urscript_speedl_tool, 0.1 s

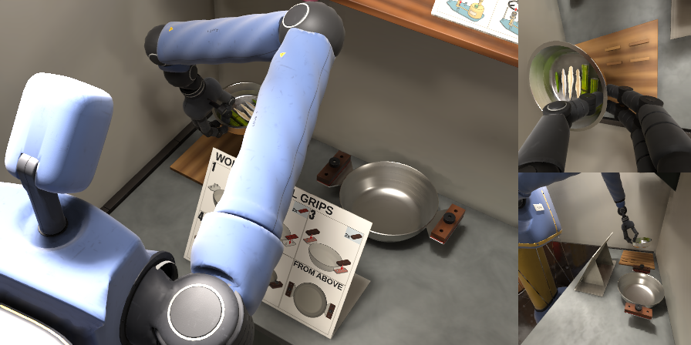R -117 1377 1467, 30 90 30, -66 43 -62, 0, tips 0 -12 175, 15 9 177, -15 8 178. Base. Camera 1549, -1 73 68, 100 1 0

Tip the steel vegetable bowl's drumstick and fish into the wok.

speedl(in_tool([0.076, -0.064, 0.014, 0.02, 0.12, 0.18]), a=5)
rq_move(255)
set_thumb([0.000, 0.000, 0.000])
set_index([0.000, 0.000, 0.000])
set_middle([0.000, 0.000, 0.000])
set_base([0.000, 0.000, 0.00])
